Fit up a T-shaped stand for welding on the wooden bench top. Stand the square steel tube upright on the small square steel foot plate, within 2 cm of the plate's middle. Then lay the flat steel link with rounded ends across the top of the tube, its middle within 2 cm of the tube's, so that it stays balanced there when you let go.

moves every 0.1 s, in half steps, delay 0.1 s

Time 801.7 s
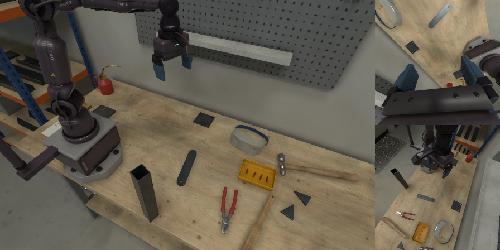C544 R490587397505600497424502435094e413537388

hold
R499502492495500497500
R495506479491500491500
R493510465484500486500
R491512453479500483500
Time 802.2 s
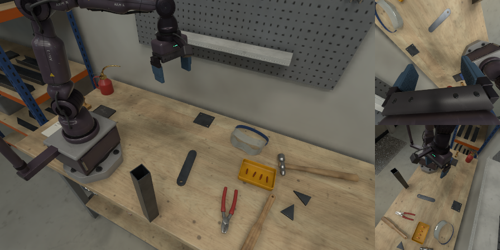C544 R489588394509599492424502435094e411536388

R490516443475500479500
R487518437473500478500
R486518433475498477500
R484520430475498477500
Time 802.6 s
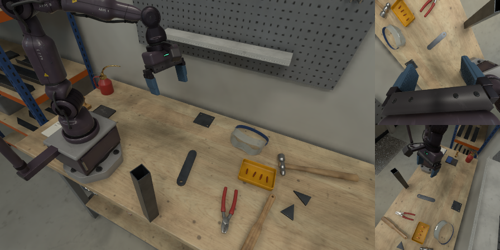C544 R487592381524593474425501434094e402536388

R483524426473500478500
R482526420473500478500
R480528414475500479500
R477532408477500479500
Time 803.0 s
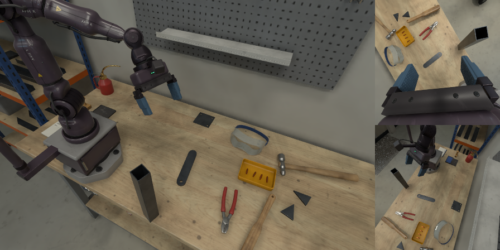C544 R483598363540581457425501433094e393536388

R477534408479498483500
R475536411482498484500
R476536417486500488500
R479534426491500493500
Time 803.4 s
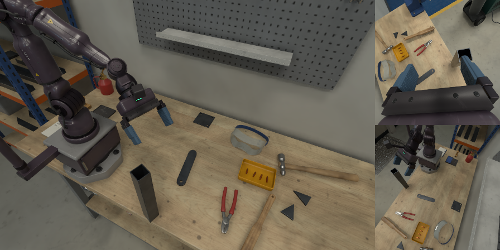C544 R478605344550568446426501432094e390536389

R482530432493500495500
R484526442495500497500
R485524450496498499500
R488522459
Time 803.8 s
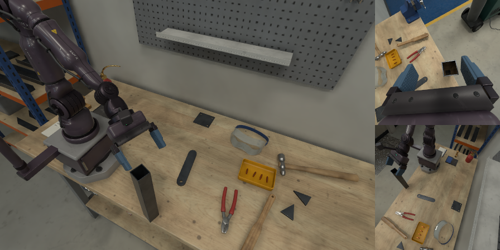C544 R474612330553564444427500432094e396536389

R490518469
R495510480
R499502492
hold
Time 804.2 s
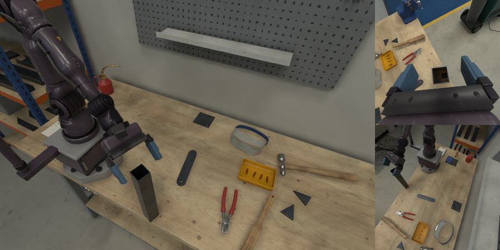C544 R472615324553563444427500431094e401536386

hold
R500504500
R496520503502500502500
R493540507505500503500
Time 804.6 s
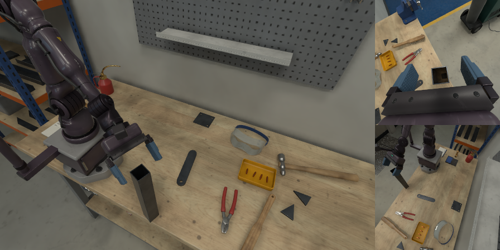C544 R472616324553563444427500431094e401536386

R489558510505500503500
R490566512505500505500
R491558509505500505500
R495548505e539508476
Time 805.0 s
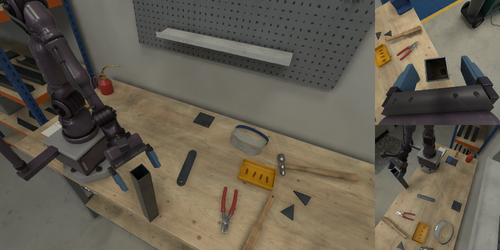C544 R470628326551567446427500431094e409536382

R496542503502500502486e529508465
R498540500504500501500e525510462
R500534500502500502472e521510465
R500526500e518510471
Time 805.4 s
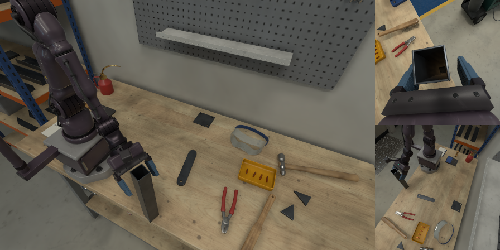C544 R470638326550569448427500431070e416538375

R500518500e512506482
R500508502502500500500
hold
hold
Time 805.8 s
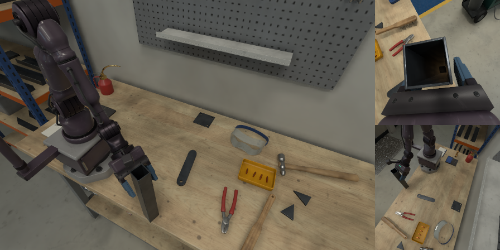C544 R470641327550569448427500431066e419539371

R500500500500500500460
R500500500500500500460
R500500500500500500460
R500500500500500500460
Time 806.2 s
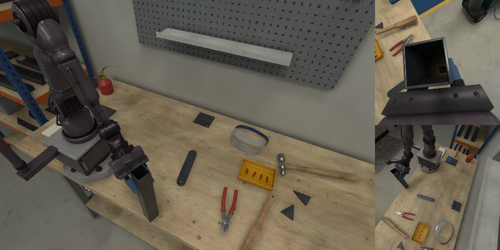C544 R469641327550569448427500431040e419539371

hold
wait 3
R507476509500500500500
R515454522500498500500
R536444541498490498500
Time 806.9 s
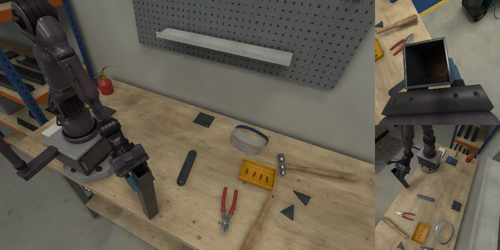C544 R470638328549570449427500431040e418539373

R553452563498482498500
R568468577498476498500
R573486585498472498500
R573494589500470498500
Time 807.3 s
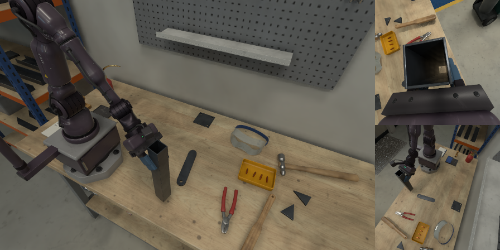C544 R482631342556570455438499421040e412537381

R569496589500470498500
R566496592500468498500
R564496596500468498500
R561498598500468500500
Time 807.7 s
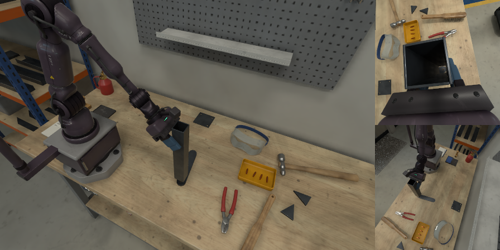C544 R498631363565570470458500409040e418538382

R557498599500466500500
R551498602500466498500
R547500604500466498500
R542502607500466500500
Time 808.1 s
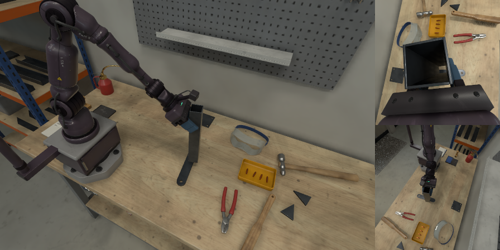C544 R510631385571570487482500402040e426540383

R536502608500464500500
R528504609500462498500
R522504612500464498500
R516506613500464500500
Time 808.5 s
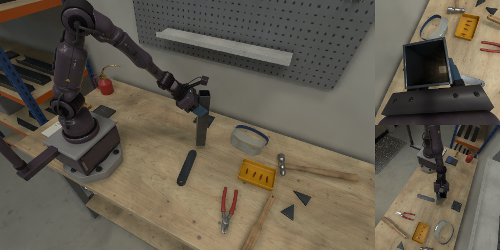C544 R517633409571570507510500400040e435543386

R510506612502462500500
R507506606502466498500
R508504600500470498500
R510502587500476500500
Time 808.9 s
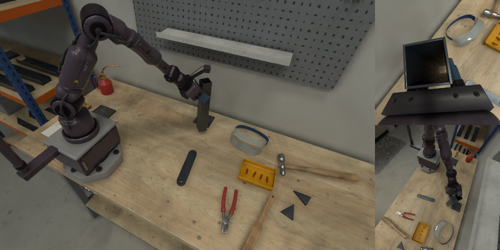C544 R520636433567570525535500406040e442548390

R512500573500482500500
R512498553500488498500
R509496535500492498500
R506496515
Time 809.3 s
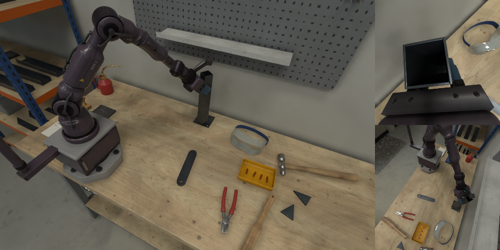C544 R522637448563570533546500411040e446552398

hold
R502494498
hold
R500496500502500498500
R500500500
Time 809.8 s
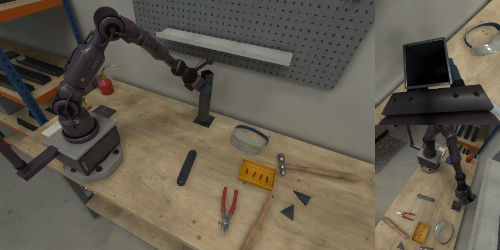C544 R522637449563570534547500412040e447552400

R500506500
R500510500
R502512500500500500530
hold
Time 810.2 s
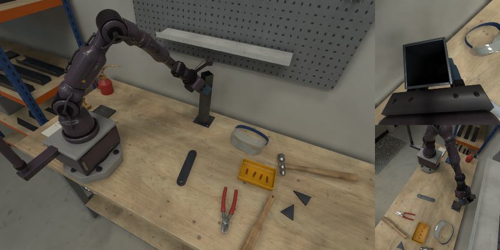C544 R523639449564569534547500412040e449554398

hold
R498504498500500500500
hold
hold
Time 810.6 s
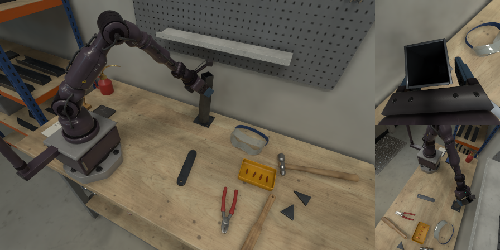C544 R523639449564569534547500412070e450554398

hold
hold
R478500489500500500510
R454502474e485482466
R438504460500498500500
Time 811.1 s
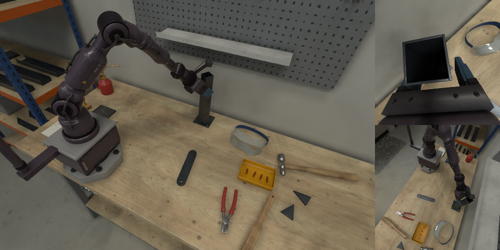C544 R521640448564569534547500412076e449554396

R436508450500492500500
R461520441502482498500
R490534433504470497500
R508538430504466497500
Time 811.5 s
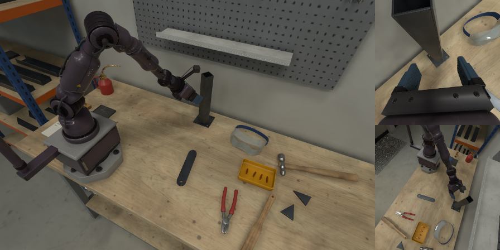C544 R509642438562568539553499415080e447552381

R514536431503466495500
R514538425505466495500
R508544416507466495500
R501546409507466495500
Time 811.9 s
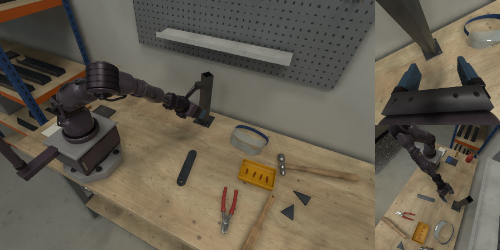C544 R511650422551565555573500432080e451570349

R493548408505468495500
R485548407505472495500
R480548406506476497500e470532462
R475546409506480497500e479518477
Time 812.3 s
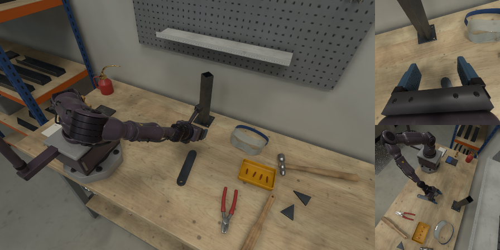C544 R510660402539560570587500451080e444585331

R471544411506482497500e484512484
R470540419506486497500e490508489
R472534431504488497500e497506496
R479524449502492500500e502502500
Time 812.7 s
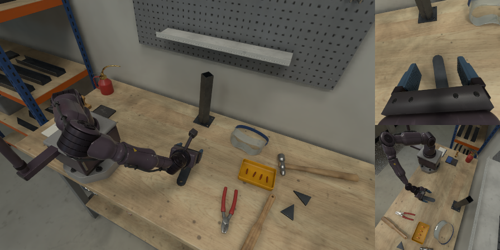C544 R504670382530556577593500464080e440588327

R485516466502496500500e505500503
R492508483e505498503
R497504494
hold
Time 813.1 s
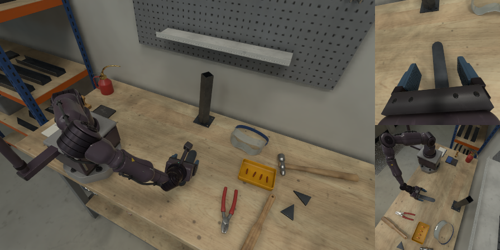C544 R500674374528554579594500467080e440589327

hold
R503518506e513510506
R503534510500500500492e524520511
R503540510e528524512
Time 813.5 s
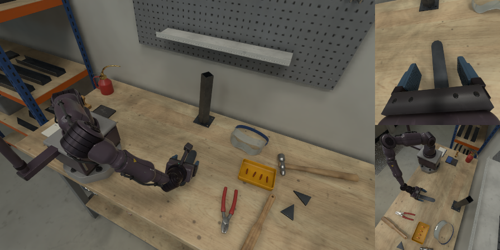C544 R501677374527555579595500467080e442590328

R503538508500500500488e524524511
R503532506e517522506
R501522504
R500512502
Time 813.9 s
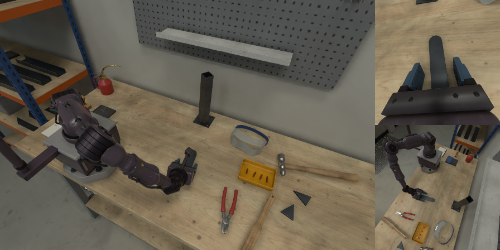C544 R501684376527554579595500467065e447595330

R500504500
hold
R500500500500500500460
R500500500500500500460
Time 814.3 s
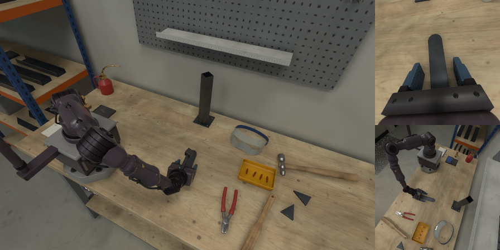C544 R501685376527554579595500467065e447596330

R500500500500500500460
R500500500500500500461
hold
hold
R500474502
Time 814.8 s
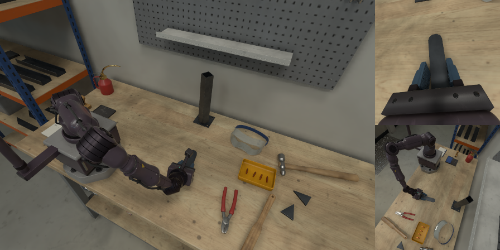C544 R501685376527554579595500467038e447596330

R499444506
R501420518500504500500
R499410535500508500500
R500410555502512500500
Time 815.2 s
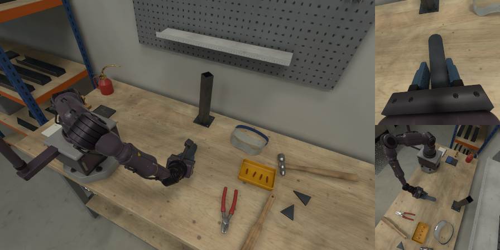C544 R501673379529555578594500465038e445587331

R499414567502516500500
R496416569502518500500
R493414568502518500500
R493410564502520500500e457454508
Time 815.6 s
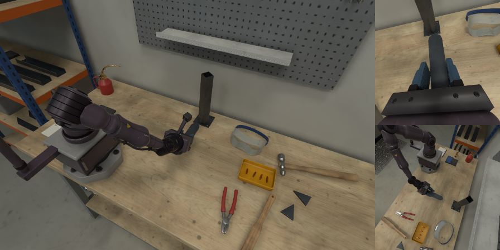C544 R500654393539555574588500453038e439571335

R492408560502522500500e452460505
R490406556502522498500e450464505
R490404554502522498500e453478497
R489404550502522500500e458504478
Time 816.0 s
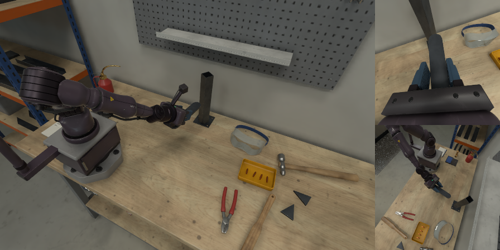C544 R499634406551555566579500439038e428562337

R488404546502522500500e470514472
R488410540502520498500
R490420532502518498500
R493442523502512498500
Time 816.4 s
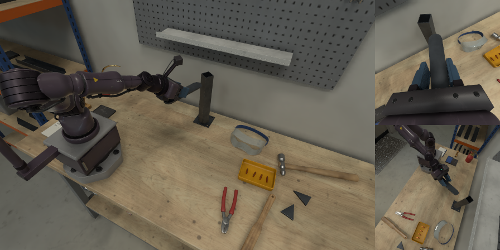C544 R496614416562555556567500426038e421561335

R496462515502508498500
R497480508502504500500
R501492504e502502498
hold
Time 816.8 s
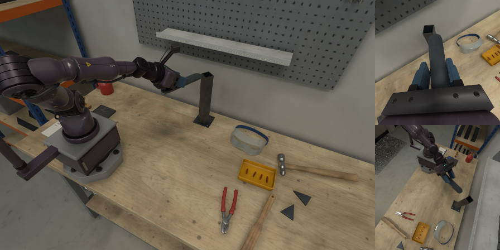C544 R495607418565555553563500422038e418556338

R500498500
R502498502
R512502516500504498500
R525504537500508498500
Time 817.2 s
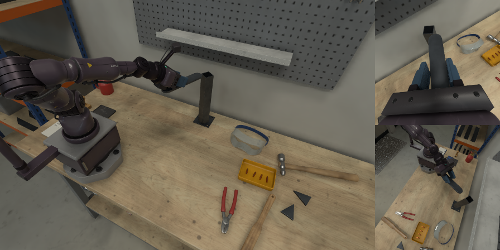C544 R496607419565555553563500422038e419557338

R536504555502512500500
R544506566502514500500
R548508570500516500500e591514554
R548508566500514500500
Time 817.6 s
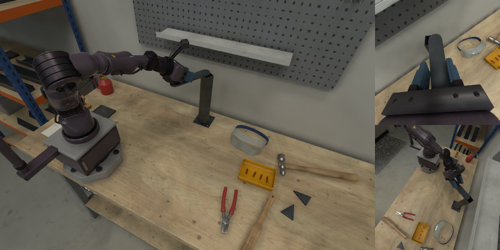C544 R504609432570555546555500417038e434557346

R547508558502512500500
R545508548500508498500
R542508540500506498500
R539508531
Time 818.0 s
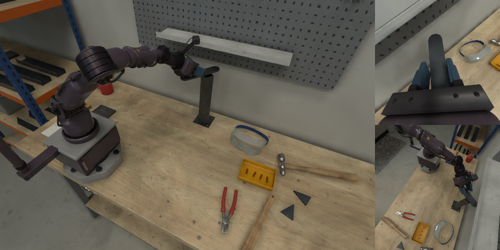C544 R515612444573555540548500412038e449560358

R529510518
R518512510
R507510503
R500508500e510512497
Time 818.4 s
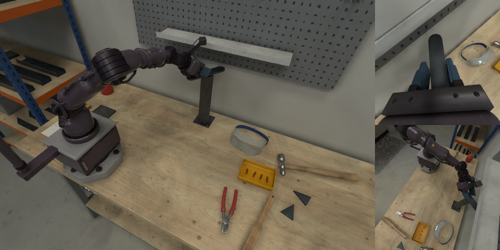C544 R520614448574554540547500412038e455564363

hold
R500500500
hold
R500500500
R500502500500500500530
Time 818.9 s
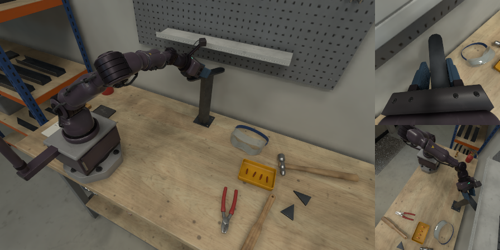C544 R520615448574554540547500412038e456565363

hold
hold
hold
R498498498500500500526
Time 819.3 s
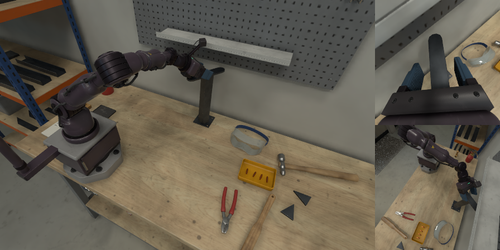C544 R520615448574554540547500412068e456565363

R480490491
R461478479
R445466467
R432456463e430456465
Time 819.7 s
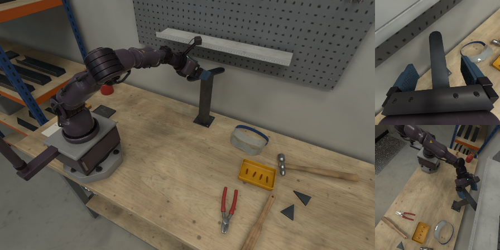C544 R514612444574554540547500412094e452562360

R426450460e418458461
R423450458e413466458
R430454464e421480459
R441460468e438494460
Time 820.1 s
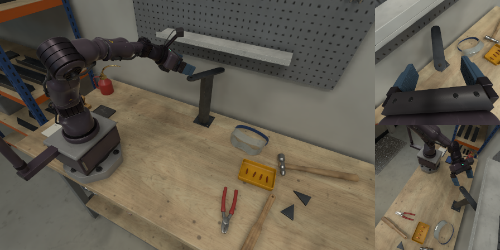C544 R498601436574554540547500412094e435553352

R456472478
R472482486
R487490494
hold
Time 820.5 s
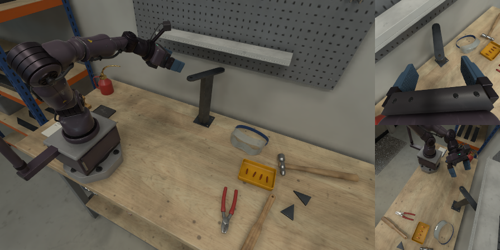C544 R489596431574554540547500412094e424553345

hold
hold
hold
hold
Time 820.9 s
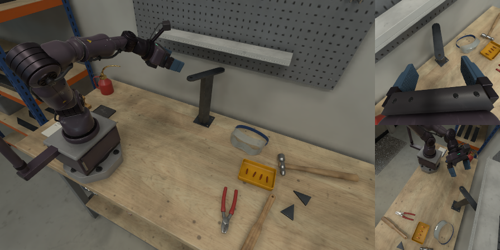C544 R489596431574554540547500412094e424553344

hold
hold
hold
hold
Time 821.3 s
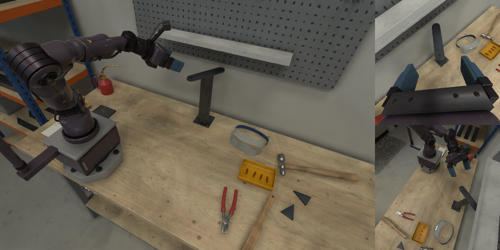C544 R489595431574554540547500412094e424553344

done
